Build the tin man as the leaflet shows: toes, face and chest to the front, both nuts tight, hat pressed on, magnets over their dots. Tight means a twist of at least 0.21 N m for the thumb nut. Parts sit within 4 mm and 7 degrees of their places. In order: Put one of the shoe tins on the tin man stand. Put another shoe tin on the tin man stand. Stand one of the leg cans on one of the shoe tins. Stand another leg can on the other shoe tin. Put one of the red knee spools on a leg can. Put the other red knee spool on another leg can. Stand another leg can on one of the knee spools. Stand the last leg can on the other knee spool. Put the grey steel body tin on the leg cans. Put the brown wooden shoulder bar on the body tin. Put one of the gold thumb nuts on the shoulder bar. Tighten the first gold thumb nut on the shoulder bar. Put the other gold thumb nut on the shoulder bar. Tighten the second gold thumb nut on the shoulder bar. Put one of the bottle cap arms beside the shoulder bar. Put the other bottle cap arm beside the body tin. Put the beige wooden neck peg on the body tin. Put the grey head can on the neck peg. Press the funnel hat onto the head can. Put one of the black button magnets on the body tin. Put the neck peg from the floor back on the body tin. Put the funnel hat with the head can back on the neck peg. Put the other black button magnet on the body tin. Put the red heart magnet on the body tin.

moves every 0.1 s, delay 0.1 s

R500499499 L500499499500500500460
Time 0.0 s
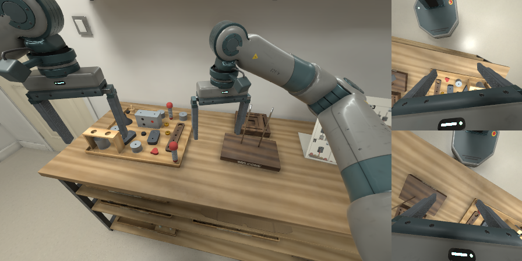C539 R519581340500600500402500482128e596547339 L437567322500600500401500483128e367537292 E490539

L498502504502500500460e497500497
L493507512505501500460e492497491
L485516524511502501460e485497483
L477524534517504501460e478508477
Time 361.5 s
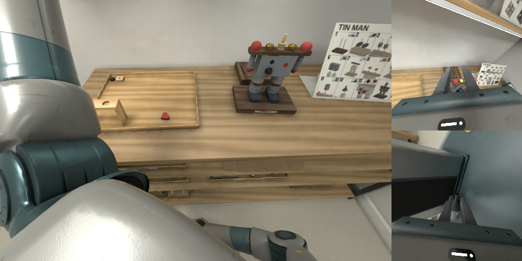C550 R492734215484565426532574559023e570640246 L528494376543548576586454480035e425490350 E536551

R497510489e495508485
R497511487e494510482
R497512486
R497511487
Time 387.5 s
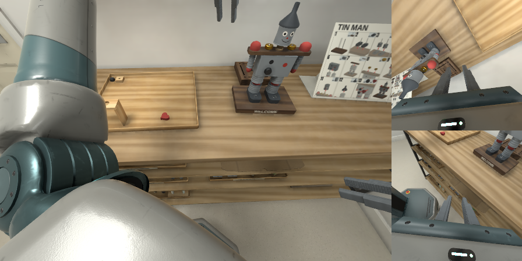C550 R598598281451571552573500569032e655558165 L522540401519595526409506541037e433505361 E536551

L430519522494487497500e450523494
L430519521493485496500
L430520520492483496500
L430521519491481495500
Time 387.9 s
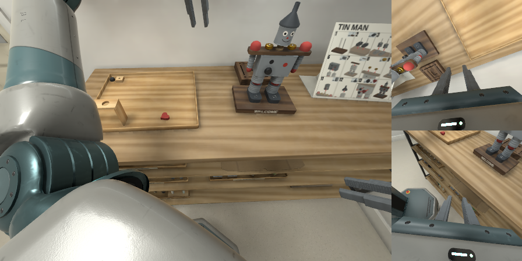C550 R598598281452571551573500569032e655558165 L500546409519596522404513526037e416512359 E536551

L431523517491479495500
L431525515490478495500
L432526514489476494500e462525486
L432527512488474494500e465522485
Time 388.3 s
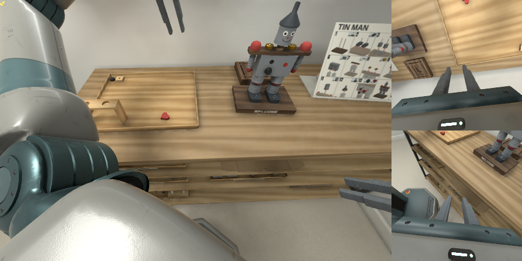C550 R598598281452571551573500569032e656558165 L478554414520597516402520501037e403522355 E536551

L432528511488472493500
L432529509487470493500
L433530508486469492500
L434532506485468492500
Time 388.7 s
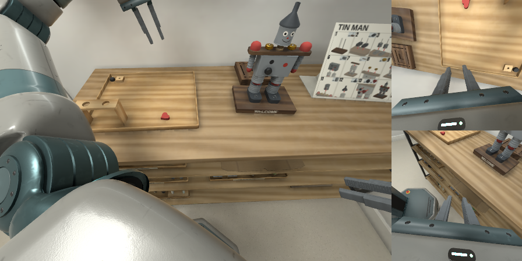C550 R598598281452571551573500569032e656558165 L457563418524597509409526466037e391530349 E536551

L435532505485466491500
L436533504485465491500
L436533504484464491500
L436534504484464491500
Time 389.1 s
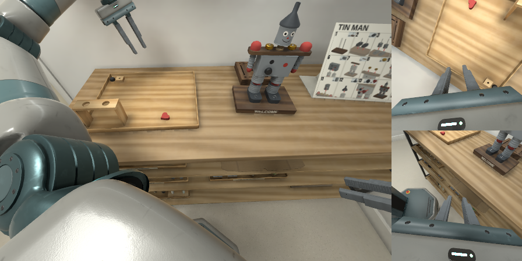C550 R598598281452571551573500569032e656558165 L436574420532595503432526431037e383538343 E536551

L436534503484464491500
L436535503484464491500
L436534504485465491500
L437534505485467492500
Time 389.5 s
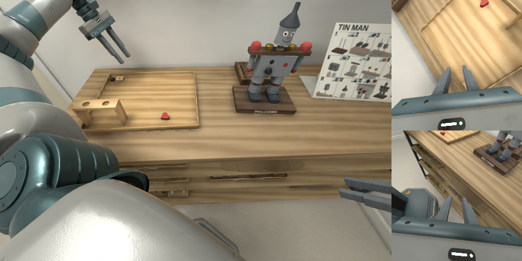C550 R598598281452571551573500569032e656558165 L415586422542591501468516407037e378543338 E536551

L439535506487470493500
R500500499 L443536506488474494500
L454534507492479496500
L467529508494485497500
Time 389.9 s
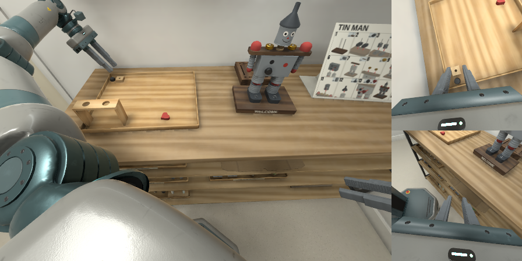C550 R598598282452571551573500569032e656558165 L397598424549587502498503400037e378545339 E536551

L481522507497491499500
L490515507
hold
hold
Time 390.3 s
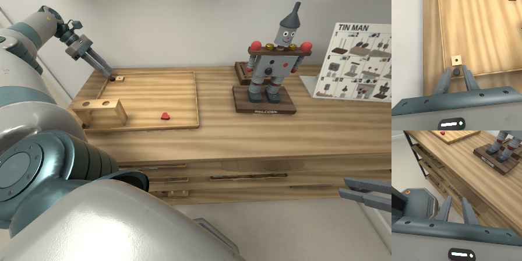C550 R598598281452571551573500569032e656558165 L391604426550587503506500400037e381545342 E536551

hold
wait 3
L502498499
L503498498
hold
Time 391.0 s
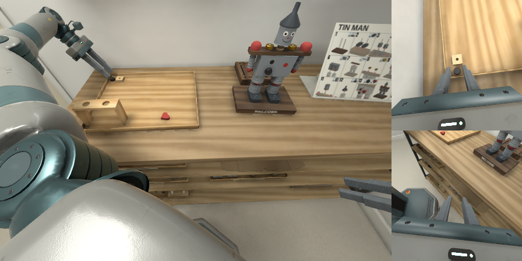C550 R598598281452571551573500569032e656558165 L392605427549587503506500400037e381545342 E536551

L502498498
hold
hold
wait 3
L500504500
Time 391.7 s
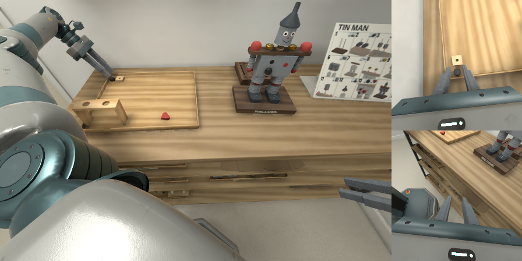C550 R598598281452571551573500569032e656558165 L392604427549587503506500400037e381545342 E536551

L500510501
L500514501
L501514500
L500511499
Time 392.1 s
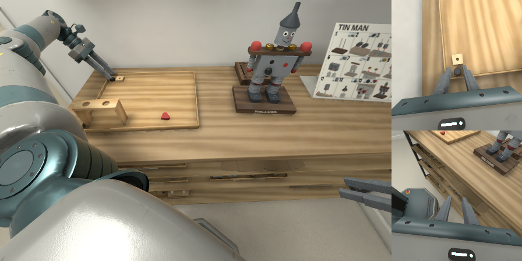C550 R598598281452571551573500569032e656558165 L392608427549587503506500400037e382546343 E536551

L500508499
hold
hold
hold
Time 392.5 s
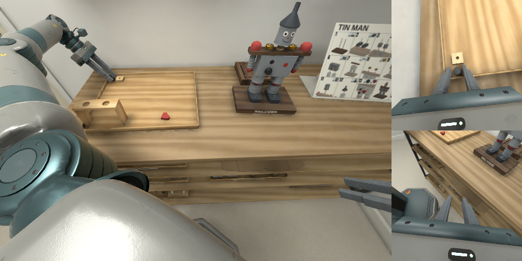C550 R598598281452571551573500569032e656558165 L392611427549587503506500400037e382547343 E536551

hold
L500499498500500500478
hold
hold
hold
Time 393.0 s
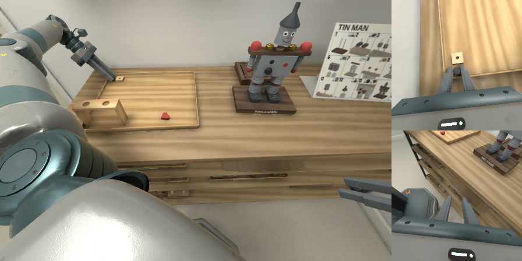C550 R598598281452571551573500569032e656558165 L392611427549587503506500400024e382547343 E536551

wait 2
L500488497
L501477495
L509466494
L520462493501501500500
L537466492
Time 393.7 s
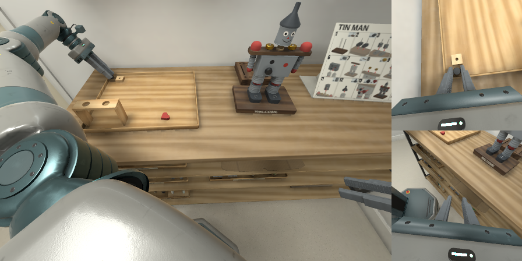C550 R598598281452571551573500569032e656558165 L393604426549587503506500400024e379545340 E536551

L551471492502502501500
L562476492503502502500
L567478492504503502500
L570478492505504502500
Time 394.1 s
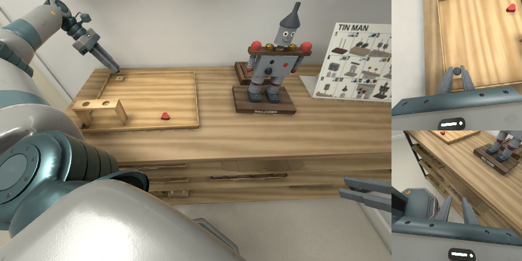C550 R598598282452571551573500569032e656558165 L409596424547588504504502400024e376546336 E536551

L570479492505505503500
L571480492506505504500
L571480490507506504500
L570481489509506505500
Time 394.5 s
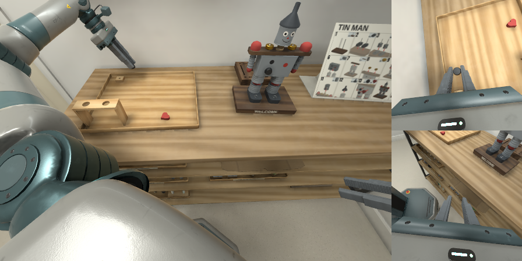C550 R598598282452571551573500569032e656558165 L431589422544590507499509400024e377545338 E536551

L570481487510508506500
L569482485511508507500
L568483484512509507500e519486517
L568484483513510508500
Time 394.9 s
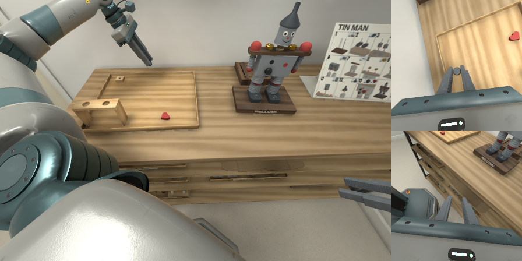C550 R598598281452571551573500569032e656558165 L454584419538592514490519402024e381542342 E536551

L567484481514511509500
L567485480515512510500
L566487478516512511500
L566488477517513512500e537478525
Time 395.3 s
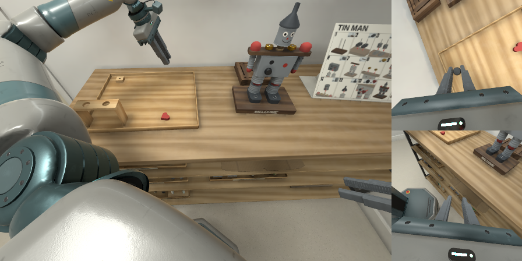C550 R598598281452571551573500569032e656558165 L476580413530592524476532408024e389537349 E536551

L565489475518514512500
L564489474519515513500
L563489473520516514500
L563489471521516514500e558472525
